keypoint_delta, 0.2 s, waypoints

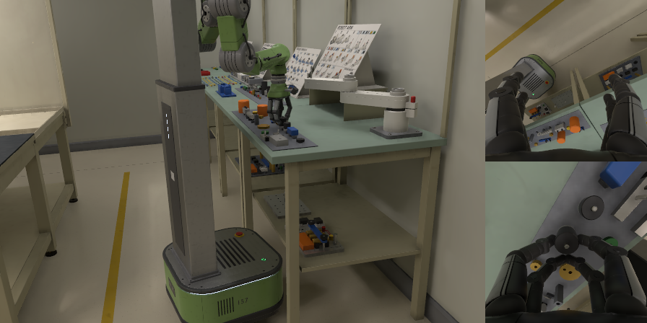R 132 372 1694, 0 100 0, -65 0 -76, 28, tips 19 -21 146, 18 23 146, -18 4 145, -18 -6 146. L -336 207 2146, 0 100 0, 33 0 94, 126, tips 18 74 147, 18 -74 147, -18 -74 147, -18 74 147. Base. Camera 1196, -1 30 95, 100 4 0

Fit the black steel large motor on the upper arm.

R500492500492500490511501512t500519492i500474489m500475484r500525485 L500500500 B500500500
